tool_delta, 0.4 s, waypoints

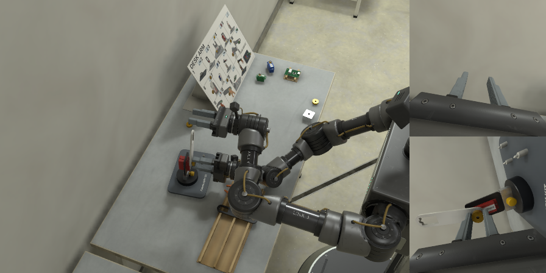R -87 1540 1099, -97 -2 24, -6 99 -16, 24. L -79 1277 1100, -97 -4 24, 22 25 94, 44. Base. Camera 1657, -3 78 62, 100 3 0

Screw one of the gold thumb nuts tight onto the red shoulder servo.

R500500500501500536476 L500500500 B500500500
